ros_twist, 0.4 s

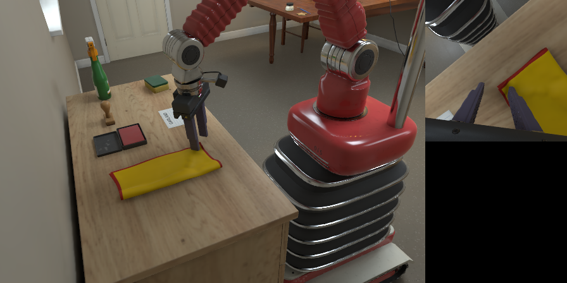R 534 16 884, -9 -10 -99, 70 70 -13, 50. Camera 769 758 1399, -29 -78 -56, -92 39 -6

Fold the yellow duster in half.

twist: {linear: {x: -0.033, y: -0.032, z: -0.024}, angular: {x: 0.17, y: -0.16, z: 0.00}}
gripper: {position: 0.050}
